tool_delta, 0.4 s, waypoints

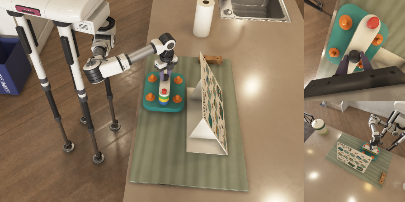R 80 1087 1108, 0 100 -1, 82 0 57, 35. Base. Camera 1226, 1 76 65, 100 -1 0

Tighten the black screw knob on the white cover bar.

R500500500500500528496 B500500500
